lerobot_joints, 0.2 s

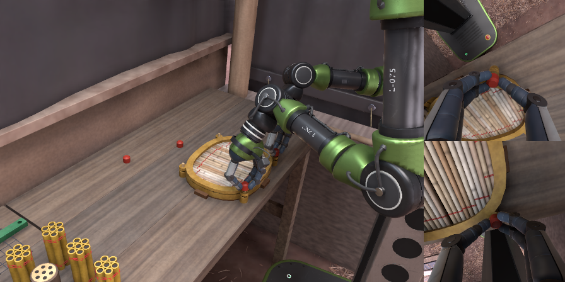R joints -33 -27 122 24 -69 133, 272 -60 57, 0 -8 -100, -25 -96 8, 11, tips 0 -14 144, 12 13 145, -12 14 146. L joints -34 -26 122 -37 -91 -98, 295 148 60, -4 -4 -100, 64 77 -5, 11, tips 0 14 144, 12 -13 145, -12 -14 145. Torso joints 700. Base. Camera 63 909 675, 34 -78 -53, -90 -43 5
{"right_j1.pos": -32.7, "right_j2.pos": -27.1, "right_j3.pos": 122.4, "right_j4.pos": 24.1, "right_j5.pos": -69.0, "right_j6.pos": 133.4, "right_grip.pos": 9, "right_thumb_x.pos": 0.0, "right_thumb_y.pos": -14.3, "right_thumb_z.pos": 144.0, "right_index_x.pos": 11.5, "right_index_y.pos": 13.4, "right_index_z.pos": 145.4, "right_middle_x.pos": -11.5, "right_middle_y.pos": 13.7, "right_middle_z.pos": 145.6, "left_j1.pos": -33.7, "left_j2.pos": -26.1, "left_j3.pos": 122.1, "left_j4.pos": -36.6, "left_j5.pos": -91.2, "left_j6.pos": -98.4, "left_grip.pos": 9, "left_thumb_x.pos": 0.0, "left_thumb_y.pos": 14.5, "left_thumb_z.pos": 144.4, "left_index_x.pos": 11.5, "left_index_y.pos": -13.2, "left_index_z.pos": 145.0, "left_middle_x.pos": -11.5, "left_middle_y.pos": -14.5, "left_middle_z.pos": 145.5, "t1.pos": 700.3, "forward.pos": 0.0, "left.pos": 0.0, "turn_left.pos": 0.0}

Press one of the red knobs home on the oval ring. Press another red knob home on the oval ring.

{"right_j1.pos": -32.8, "right_j2.pos": -27.1, "right_j3.pos": 122.1, "right_j4.pos": 24.1, "right_j5.pos": -68.8, "right_j6.pos": 133.5, "right_grip.pos": 0, "right_thumb_x.pos": 0.0, "right_thumb_y.pos": -2.2, "right_thumb_z.pos": 139.0, "right_index_x.pos": 11.5, "right_index_y.pos": 3.6, "right_index_z.pos": 141.6, "right_middle_x.pos": -11.5, "right_middle_y.pos": 1.1, "right_middle_z.pos": 140.1, "left_j1.pos": -33.7, "left_j2.pos": -26.3, "left_j3.pos": 122.0, "left_j4.pos": -36.6, "left_j5.pos": -91.0, "left_j6.pos": -98.4, "left_grip.pos": 0, "left_thumb_x.pos": 0.0, "left_thumb_y.pos": 0.5, "left_thumb_z.pos": 139.2, "left_index_x.pos": 11.5, "left_index_y.pos": -2.6, "left_index_z.pos": 140.8, "left_middle_x.pos": -11.5, "left_middle_y.pos": -2.2, "left_middle_z.pos": 140.9, "t1.pos": 700.0, "forward.pos": -0.1, "left.pos": -0.1, "turn_left.pos": 0.0}
